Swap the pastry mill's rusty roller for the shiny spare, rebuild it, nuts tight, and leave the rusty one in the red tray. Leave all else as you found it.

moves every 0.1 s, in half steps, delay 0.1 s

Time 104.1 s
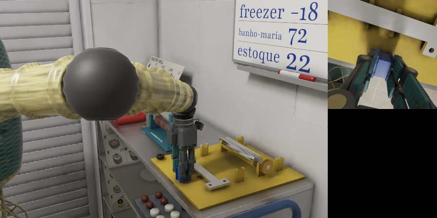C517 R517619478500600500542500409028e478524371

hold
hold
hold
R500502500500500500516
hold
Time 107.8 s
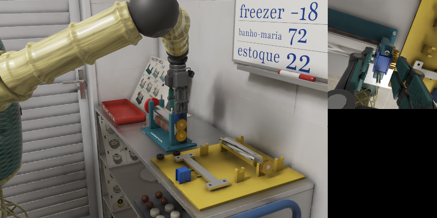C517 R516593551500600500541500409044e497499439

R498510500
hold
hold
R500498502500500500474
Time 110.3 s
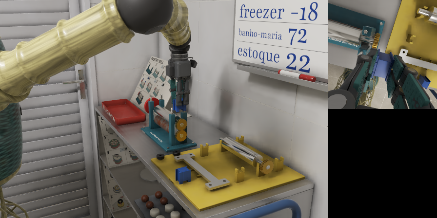C517 R517579535500600501541501409028e493495423

R506536404
R506536404
R506536404
R506536404
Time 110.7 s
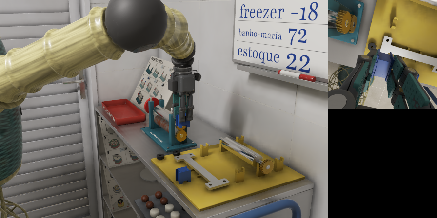C517 R519588512500600501541501409028e488503399

R506536406
R506538404e470550415
R506538404e466554415
R506538404e461554417
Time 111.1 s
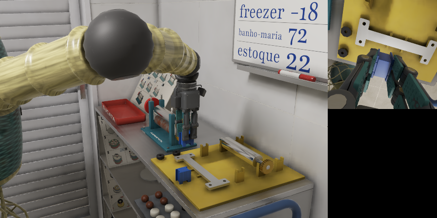C517 R521597490500600501541501409028e481514380

R506536406
R506536406
R504544416
R503554428
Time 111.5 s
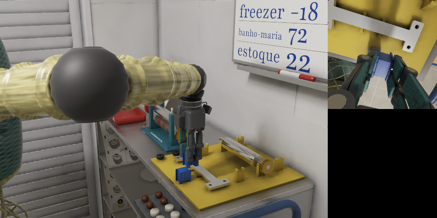C517 R522606470500600501541501409028e472526363

R503560456
R500556484
R498542500
R498524502
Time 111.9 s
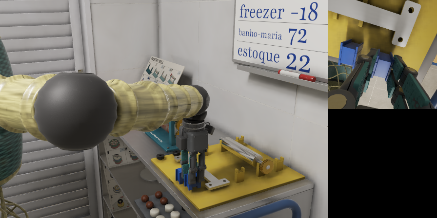C517 R523618464500600500541500409028e470531361

R498510502
hold
hold
R498504500500500500516
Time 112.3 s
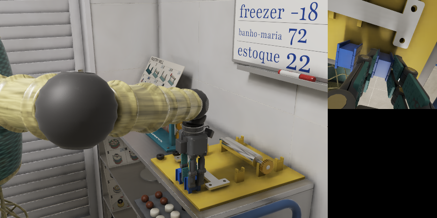C517 R522619464500600500541500409028e470531361

hold
hold
hold
R500494502
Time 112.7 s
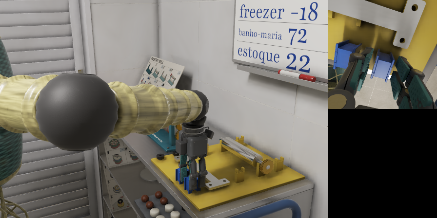C517 R522619464500600500541500409044e470531361

R500480502
R498462502500500500518
R498446506
R498436516500498500500
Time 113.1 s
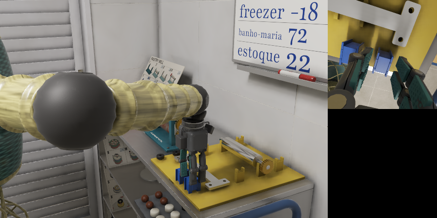C517 R522612464500600500541500409062e469530360

R493446532498488500500
R493462548498478500500
R489474570500470500500e535464549
R486476586500464500500e543458563
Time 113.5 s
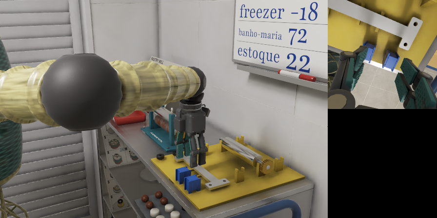C517 R521603475500600500554500416062e474523367

R484474592500462500500
R486474592500464500500
R484474594500464502500
R484476594500462502500
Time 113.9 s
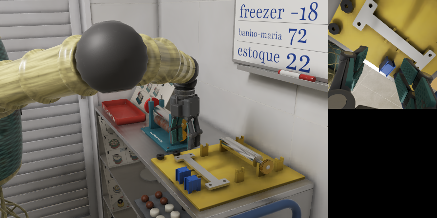C517 R518597494500600499576500434062e483512384

R486476592502462500500
R486474592502464500500
R484474590502464500500
R484476592502464500500e527482576
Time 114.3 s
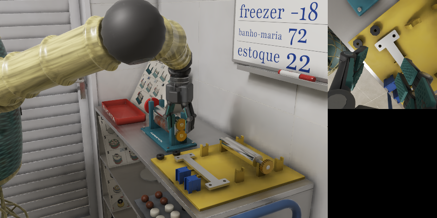C517 R515592515500600500591500459062e490505402

R486476590500464500500e525484578
R486476592500462500500
R486476592502464500500
R484480590502464500500
